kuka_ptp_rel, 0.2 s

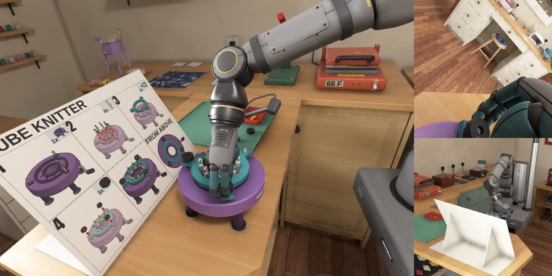R joints -13 18 -12 95 45 64 -95, 481 129 119, 0 0 -100, 21 98 0, 18, tips 8 24 104, 18 54 105, 4 55 105. Torso joints 539. Base. Camera 419 448 425, 23 -82 -52, -97 -20 -11

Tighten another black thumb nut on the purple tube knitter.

GRIP(3.2)
